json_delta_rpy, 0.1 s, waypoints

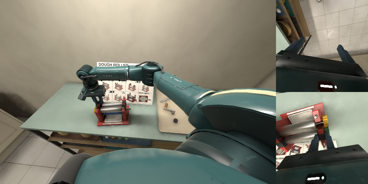R 541 -29 126, 0 0 -100, 47 88 0, 23. L 275 419 253, 0 0 -100, -50 87 0, 110. Base. Head -31 43. Camera 100 -43 562, 62 -38 -69, -52 -86 0

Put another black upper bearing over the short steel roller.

{"right": {"rotation": {"roll": 0.0, "pitch": 0.0, "yaw": -0.5}, "grip": 0.28}, "left": {"position": {"x": -0.2, "y": -0.2, "z": 0.0}, "rotation": {"roll": 0.2, "pitch": 0.4, "yaw": -0.3}}, "head": {"pan": 0.8, "tilt": 0.1}}
